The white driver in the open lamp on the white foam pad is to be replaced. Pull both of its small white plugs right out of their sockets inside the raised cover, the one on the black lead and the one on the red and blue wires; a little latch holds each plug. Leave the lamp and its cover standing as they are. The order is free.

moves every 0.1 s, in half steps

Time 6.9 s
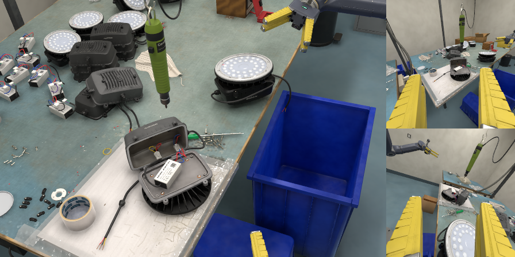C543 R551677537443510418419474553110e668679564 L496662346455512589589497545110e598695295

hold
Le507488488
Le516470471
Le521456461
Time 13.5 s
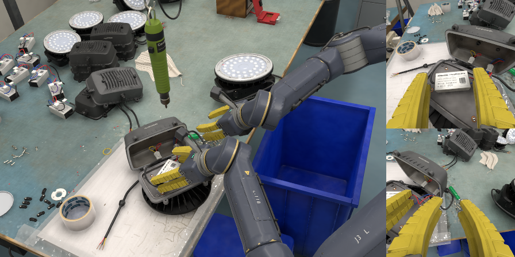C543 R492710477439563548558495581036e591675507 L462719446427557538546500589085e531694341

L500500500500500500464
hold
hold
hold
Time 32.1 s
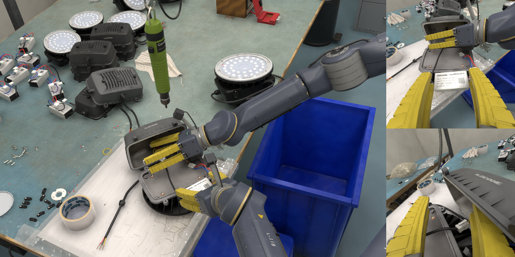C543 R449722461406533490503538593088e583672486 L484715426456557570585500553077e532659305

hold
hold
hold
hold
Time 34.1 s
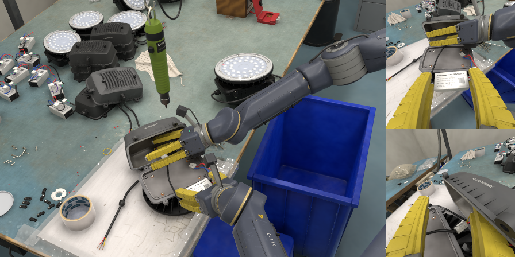C543 R452719462406532494506536593088e584672493 L484715426456557569584500554077e532659305

R528486502510512503500 L500498502
R524488500510512503500 L493498510
R520490501508512503500 L485498519500502500500
R512494501 L476500525500504500500
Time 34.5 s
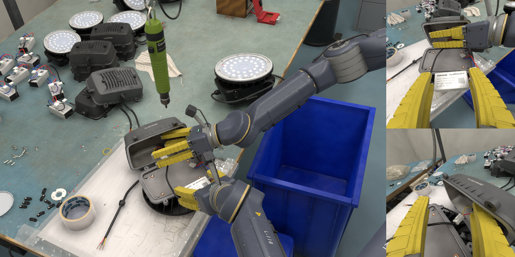C543 R457717462405531504514530594088e587675498 L482715428457557570585500553077e530660306

L474500528500504500500
L470498526500506500500
L467498520500510500500
L465500514500512500500
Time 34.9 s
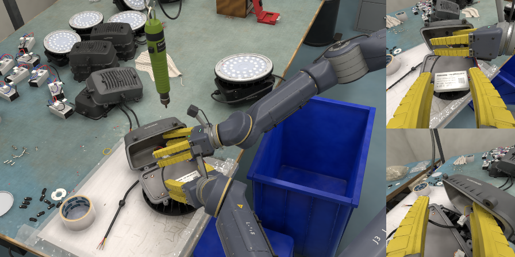C543 R458716462405531505515530594088e587675498 L476715433460557572587500549077e526660312

L463502512500514500500
L465504510500514500500
L467504510500512500500
L475506510500510500500
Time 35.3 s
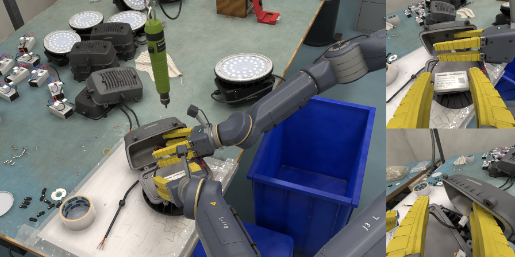C543 R458716462405531505515530594088e587675498 L468716436467557575592500540077e520655316

L481504509
L490502505500504502500
hold
hold
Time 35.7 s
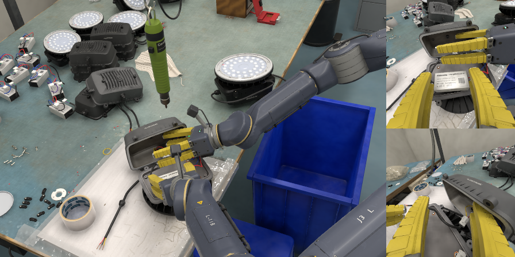C543 R458716462405531505515530594088e587675498 L466717437470557576593500537077e518653319

hold
hold
R495498488490496495500
R487496477480492493500
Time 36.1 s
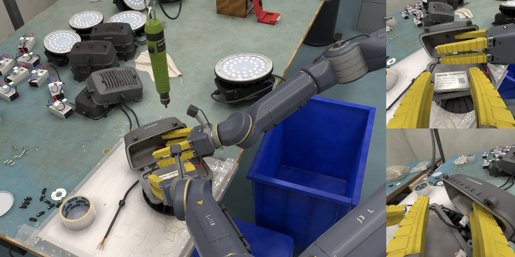C543 R457716461405532503514532594088e587675498 L466717437470557576593500537077e518653319

R486496473479490491500
R489500477480492493500
R493504486488494495500
R494510496
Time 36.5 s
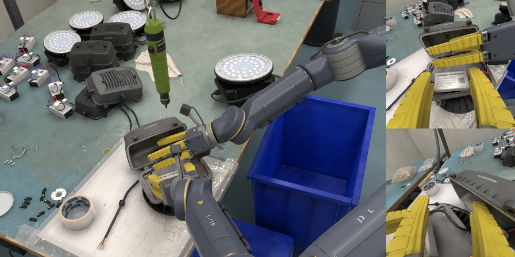C543 R455716457407536493511544589088e585671496 L466717437470557576593500537077e518653319

R496512500
R500512500
R498506502
R496504506
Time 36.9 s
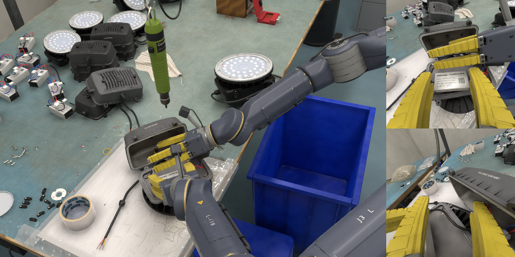C543 R454718457407537493510544589088e584672495 L466717437470557576593500537077e518653319

R491502507
R491502509
R491502509
R491504511
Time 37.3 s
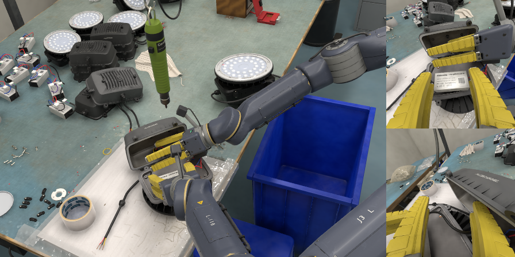C543 R452719459407537493510544589088e584671493 L466717437470557576593500537077e518653319

R489504511
R489504509
R491502507
R493502508
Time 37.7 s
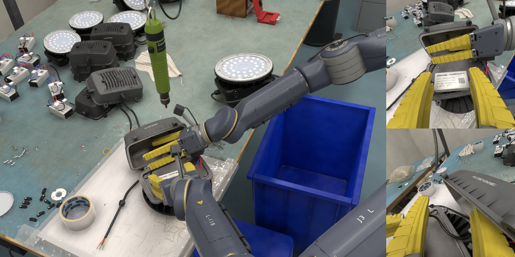C543 R450719460407536493510544589088e583670491 L466717437470557576593500537077e518653319

hold
hold
hold
hold
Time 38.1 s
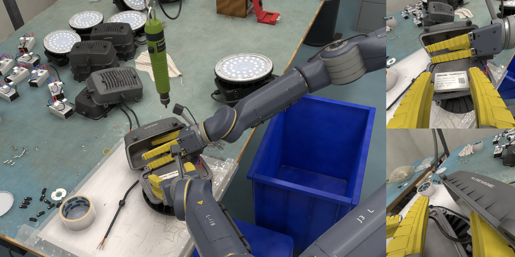C543 R450720461407537493510544589088e582670490 L466717437470557576593500537077e518653319

hold
R500494498
R502490494
R511488489
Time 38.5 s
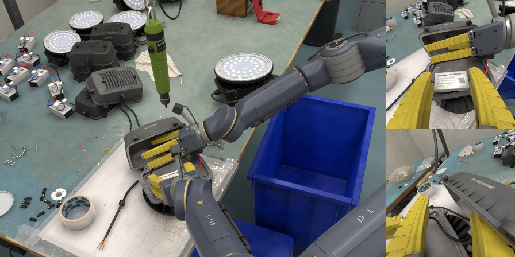C543 R450718461407537493510544589088e582669491 L466717437470557576593500537077e518653319

R517488485
R517494485
R513500485
R507508492
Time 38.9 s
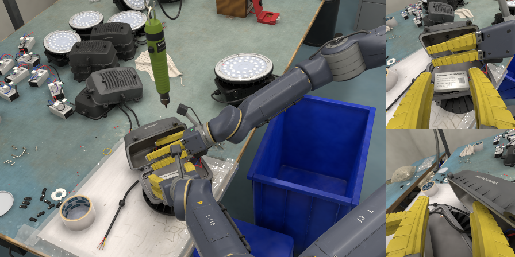C543 R453717457407537493511544589088e584671495 L466717437470557576593500537077e518653319

R502510498
R498512500
R498510502
R496506504
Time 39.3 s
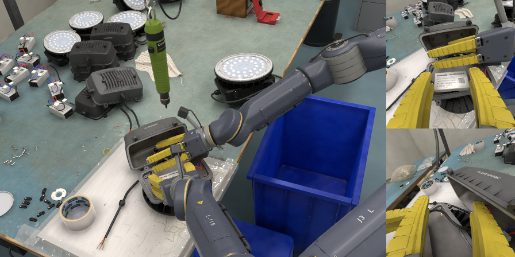C543 R453719457407537493510544589088e584672493 L466717437470557576593500537077e518653319

R496504506
R494504506
R491502507
R491500507
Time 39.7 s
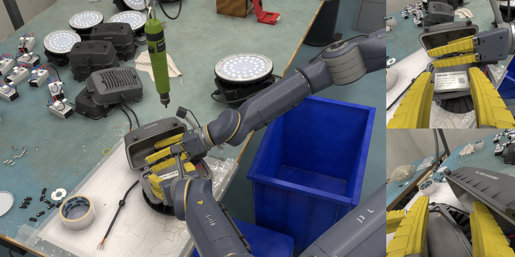C543 R452720459407537493510544589088e584671492 L466717437470557576593500537077e518653319

R491500507
R491500507
R493500508
R495500508
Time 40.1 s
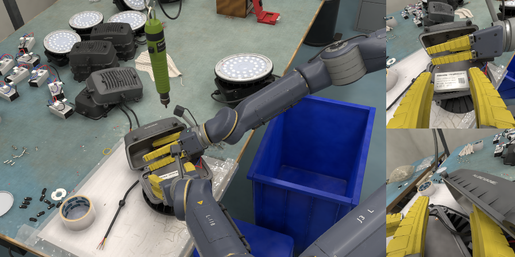C543 R450720460407537493510544589088e583670490 L466717437470557576593500537077e518653319

R496500504
hold
hold
hold
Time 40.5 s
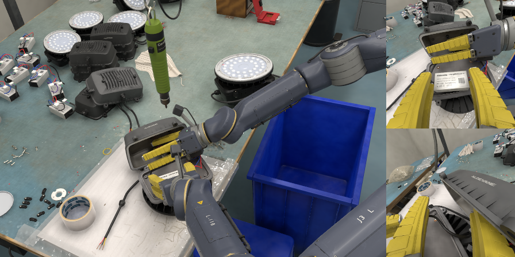C543 R450720461407537493510544589088e582670489 L466717437470557576593500537077e518653319

hold
R502492498
R504486494
R509484491496502496500
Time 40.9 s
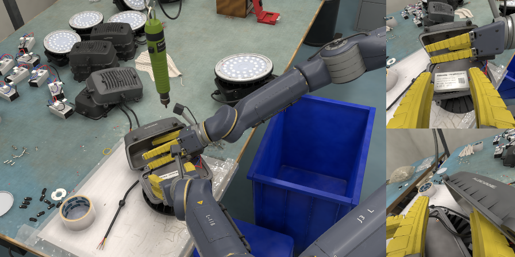C543 R451718460407537493511544589088e583670491 L466717437470557576593500537077e518653319

R515486487493504491500
R517490485491504487500
R517496483491502487500
R511506489
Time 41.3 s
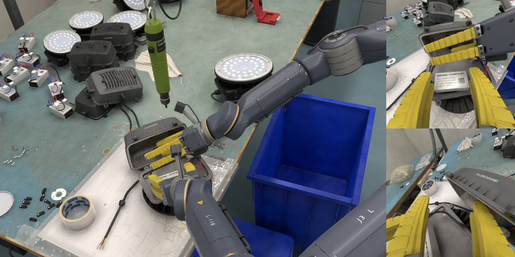C543 R454716457410543493516549586088e582666496 L466717437470557576593500537077e518653319

R506512496
R500514500498500500500
R498510500
R496508504
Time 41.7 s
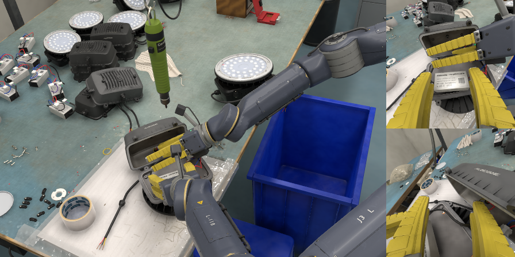C543 R454719457410543492517549585088e582668495 L466717437470557576593500537077e518653319

R493504508
R491502509
R490502507
R491502507
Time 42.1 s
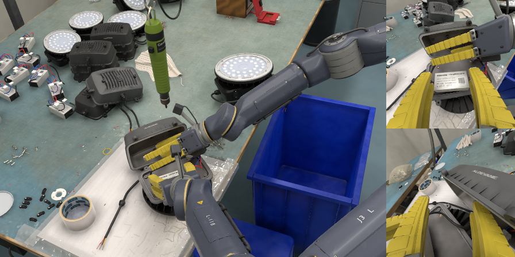C543 R452720458410544492517549585088e582667493 L466717437470557576593500537077e518653319

R494500506
R494500506
R496500502502500500500
R500494500506500504500
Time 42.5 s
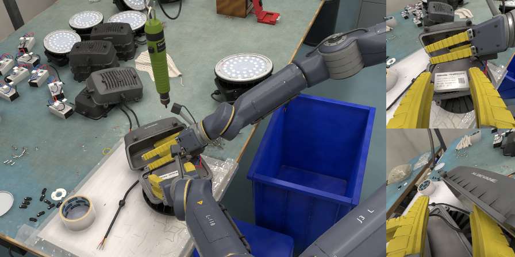C543 R451720459410544493517549586088e581666492 L466717437470557576593500537077e518653319

R504488498507498509500
R502490502509496511500
R496496506509496511500
R494500506
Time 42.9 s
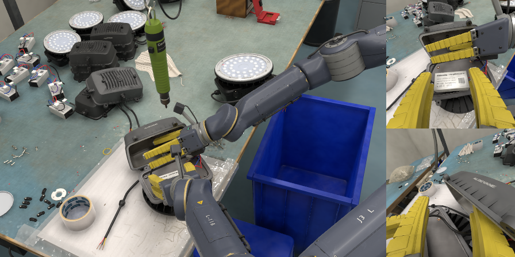C543 R451718460408537493511544589088e583669493 L466717437470557576593500537077e518653319

R494502504502500504500
R496502504
R498502502500500500500
hold
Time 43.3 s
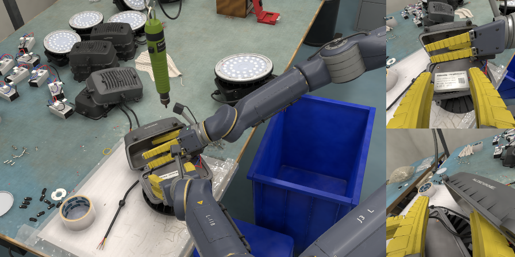C543 R450718460407537493511544589088e583669491 L466717437470557576593500537077e518653319

hold
R506500496
R512500493
R512502493
